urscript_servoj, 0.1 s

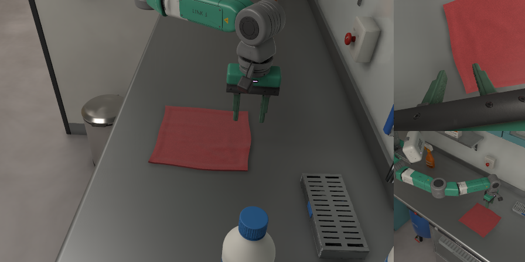R joints -3 88 -85 51 85 -93 55, 588 308 70, 0 0 -100, -3 -100 0, 48. Torso joints 258. Base. Camera 1273 246 577, -77 -6 -63, -9 100 0
servoj([-0.0494, 1.5337, -1.4824, 0.8852, 1.4876, -1.6182, 0.9592])
rq_move(144)
set_torso([0.258])
set_base([0.000, 0.000, 0.0000])

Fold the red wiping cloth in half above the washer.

servoj([-0.0547, 1.5217, -1.4848, 0.8802, 1.4799, -1.6084, 0.9593])
rq_move(165)
